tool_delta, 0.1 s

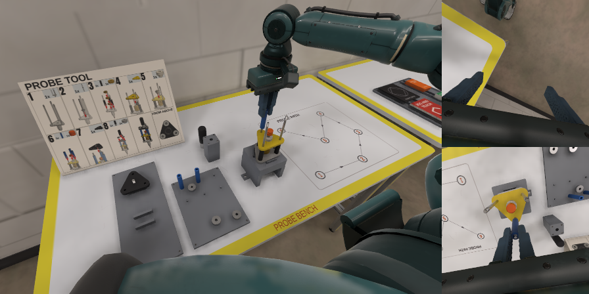R 121 330 459, 0 100 0, -90 0 -43, 12. L -433 390 -14, 0 100 0, -74 1 -68, 110. Base. Head -26 46. Camera 1357, 0 72 70, 100 0 0

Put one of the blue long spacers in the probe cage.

R500500506500500500488 B500500500
